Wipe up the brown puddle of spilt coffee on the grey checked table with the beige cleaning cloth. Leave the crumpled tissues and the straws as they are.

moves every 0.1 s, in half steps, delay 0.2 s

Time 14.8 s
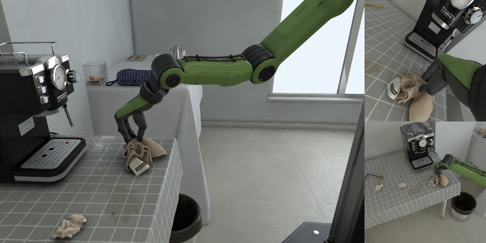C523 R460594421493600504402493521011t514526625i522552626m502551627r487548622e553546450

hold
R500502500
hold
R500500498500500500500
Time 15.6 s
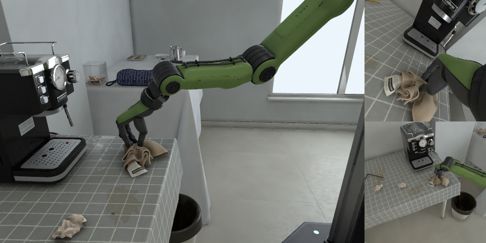C523 R460593421493600504402492521011t514526625i522552626m504552627r487548622e553546451

R498434409497474507500
R499456392497468505500t507551474
R497480383497466505500
R497494381495466505500
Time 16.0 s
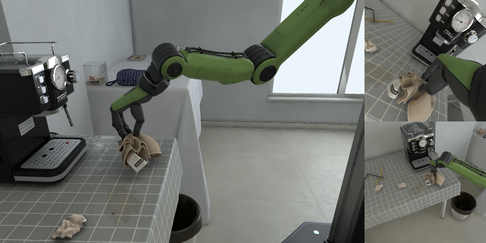C523 R460580405488599501401488504011t516527625i522553626m504552627r487548622e551545443

R495506381495466507500
R495514383497466507500
R496534399499472506500
R497552417499476504500
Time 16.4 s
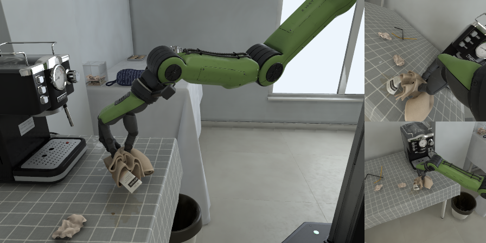C523 R458581381485599496403484481010t518527625i522553627m504551627r487547622e550541428

R501564437498482502500
R502564453498486502500
R502558469497488507500
R505550481497490509500
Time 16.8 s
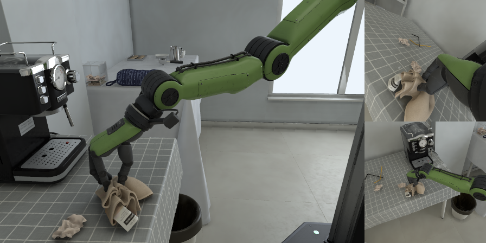C523 R458592366484598493407482468010t520527625i522554627m504550627r487547622e548534417

R512530488498494502500
R517512493503498495500
R508510511503502493500
R493512528501506496500
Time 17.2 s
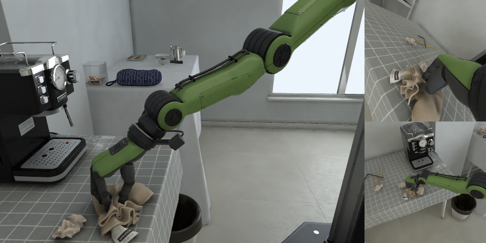C523 R460597363481598492409480463009t520528625i522554627m504550627r487547622e548531414

R486512525498506502500
R487510508496500509500
R499508486496494509500
R511508474499492504500
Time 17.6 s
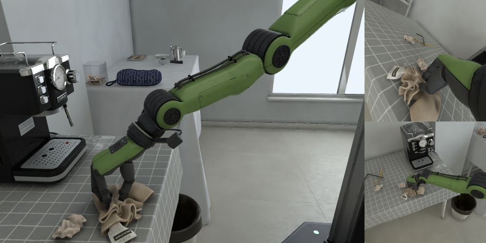C523 R458598366479597491409477466009t521528625i522554627m504550627r487547622e547531415

R522508478503496493500
R524504496508500486500
R516492521506506487500
R505476540504512491500
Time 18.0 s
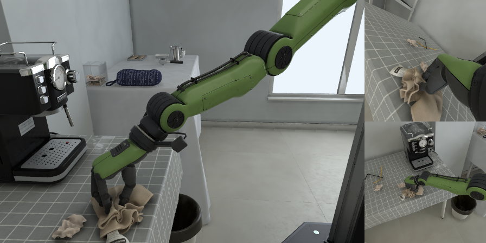C523 R461597362481598492410480462009t521528625i522554627m504550627r487547622e548532414

R499452551501516494500
R498432553499516496500
R500428565500520498500
R501436581501524496500
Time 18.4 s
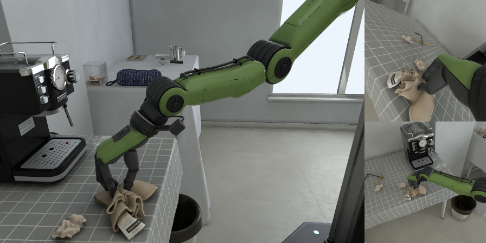C523 R461589371485599494406484471009t520528625i522554627m504550627r487547622e551540422

R500460602503530495500
R498484614503532493500
R497496618505534493500
R495498617505536495500
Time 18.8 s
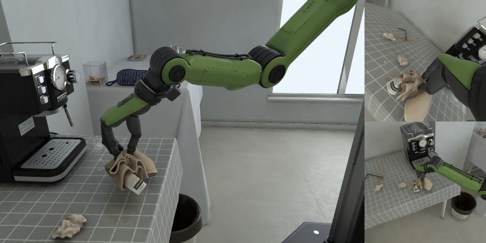C523 R461580391487599498401486490010t518527625i522554627m504551627r487547622e552544435

R494514611503534495500
R496534602503532495500
R497558582503524493500
R497572562501518494500
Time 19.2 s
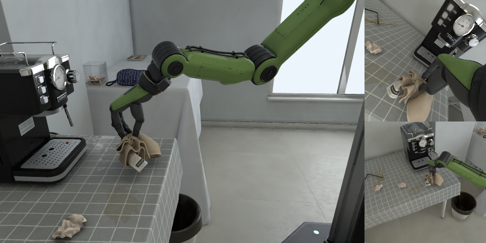C523 R460583413490599503401489513010t515528625i522554627m504552627r487547622e552545448

R498568533497512494500
R499550516
R501526504
hold
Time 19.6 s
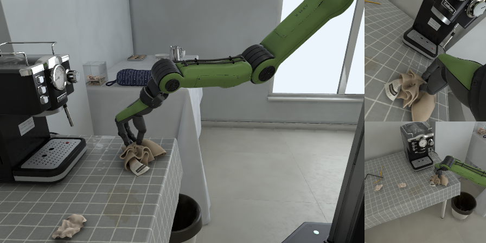C523 R459596422493600503403493522010t514528625i522553627m504552628r487547622e552546450

hold
R500504500500502498500
hold
hold
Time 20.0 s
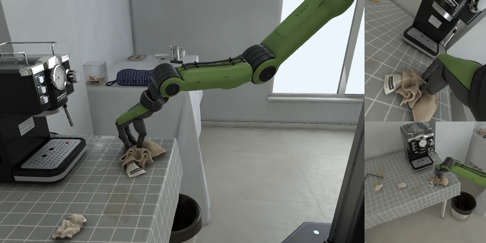C523 R459597422493600503403493522010t514528625i522553627m504552628r487547622e553546450

hold
R502500500t507549476i495470484m502482490r500501500
R502498500t504533489i498487495m500498497r498513504
R502494502t501493502i500524503m500530502r498536505
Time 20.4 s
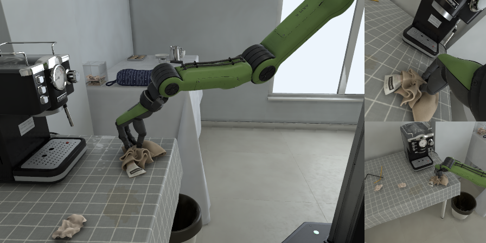C523 R459597422494600502403493522010t514527625i522553626m503552628r487547622e552546450

R502490502502500500500t501464499i499544500m501548499r500551500
R500478500t501456497i499548496m501542498r501542496
R500466498502500502500t501465494i498531494m501522497r502523495
R502452500502502502500t500488496i499512496m500510497r501510497
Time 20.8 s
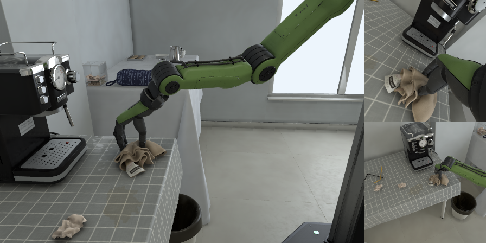C523 R460595422494600503403493523082t515499626i522594627m504596628r486597624e553546451

R508442501502502502500t500498499i500502499
R521432502504502501500t500502501m500503499
R531426504504502501500
R538430505504504501500
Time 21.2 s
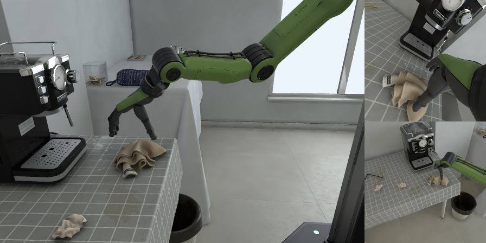C523 R462583423492600506403491524096t515487623i521606624m504606625r487607622e552546453

R535440504504502501500
R523464502
R508486501502500500500
hold
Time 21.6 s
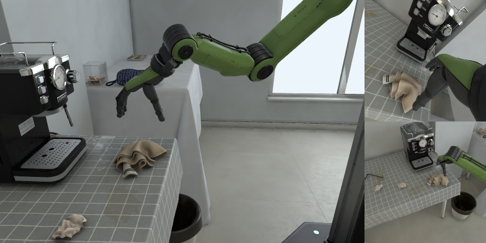C523 R468571424491599509404489525096t515487623i521606624m504606625r487607622e553546457

hold
hold
hold
hold
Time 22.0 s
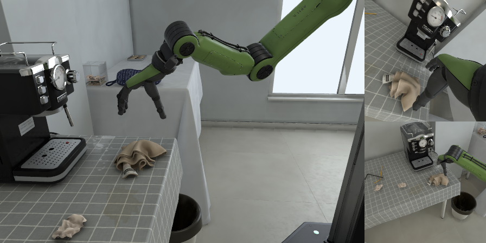C523 R468571424491599509404489525096t515488623i521606624m504606625r487607622e553546457

hold
hold
hold
hold
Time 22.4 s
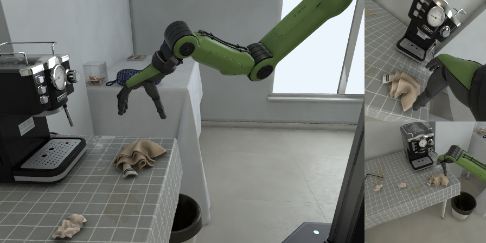C523 R468571424491599509404489525096t515488623i521606624m504606625r487607622e553546457

hold
hold
hold
hold
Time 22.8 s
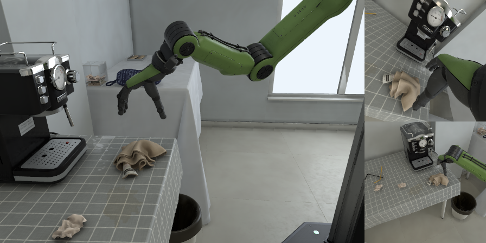C523 R468571424491599509404489525096t515488623i521606624m504606625r487607622e553546457

hold
hold
hold
hold
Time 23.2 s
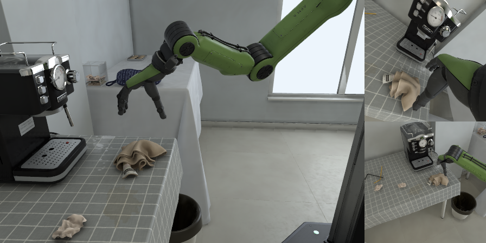C523 R468571424491599509404489525096t515488623i521606624m504606625r487607622e553546457

hold
hold
hold
hold
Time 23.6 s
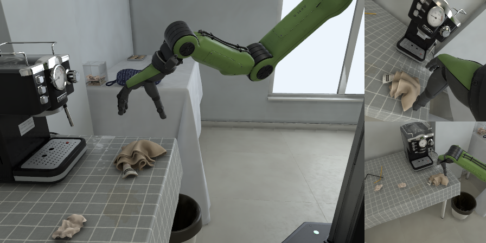C523 R468571424491599509404489525096t515488623i521606624m504606625r487607622e553546457

hold
hold
hold
hold
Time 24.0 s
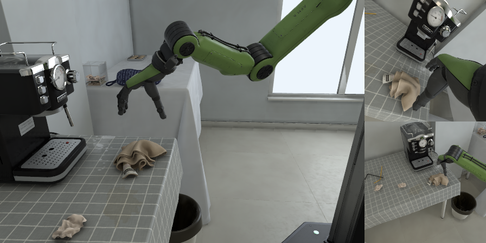C523 R468571424491599509404489525096t515488623i521606624m504606625r487607622e553546457

hold
hold
hold
hold
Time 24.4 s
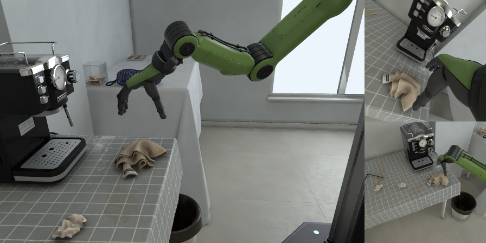C523 R468571424491599509404489525096t515488623i521606624m504606625r487607622e553546457

hold
hold
hold
hold
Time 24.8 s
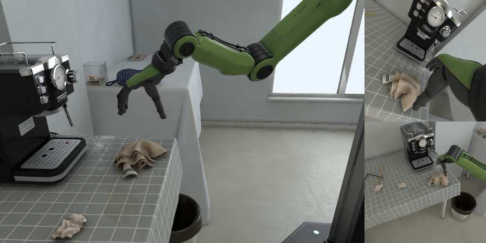C523 R468571424491599509404489525096t515488623i521606624m504606625r487607622e553546457

hold
hold
hold
hold
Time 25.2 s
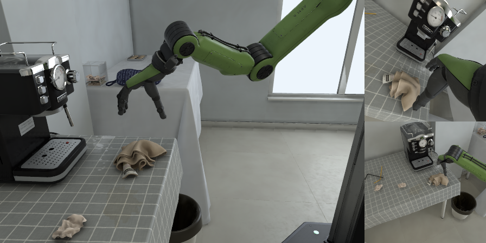C523 R468571424491599509404489525096t515488623i521606624m504606625r487607622e553546457

hold
hold
hold
hold
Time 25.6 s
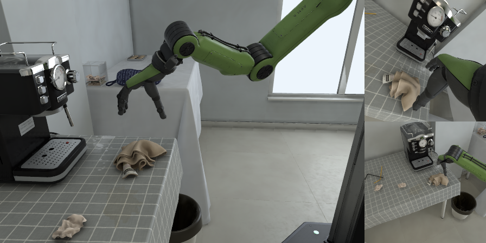C523 R468571424491599509404489525096t515488623i521606624m504606625r487607622e553546457

hold
hold
hold
hold
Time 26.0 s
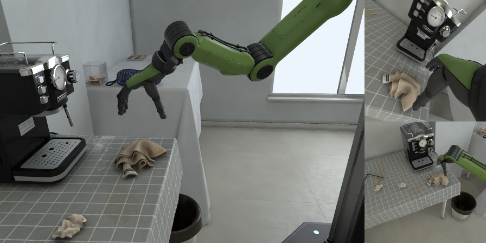C523 R468571424491599509404489525096t515488623i521606624m504606625r487607622e553546457

done
